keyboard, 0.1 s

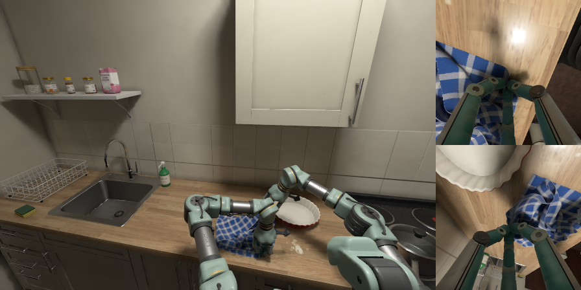R 234 655 811, -31 90 31, -65 4 -76, 0, tips 0 -6 148, 10 6 148, -4 4 148. L 178 770 639, 0 100 0, 41 0 -91, 4, tips 0 6 147, 11 -6 147, -9 -7 147. Camera 786, -1 37 93, 100 3 0

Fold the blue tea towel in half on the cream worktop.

R> z10 L> a2 r8 w1 x2
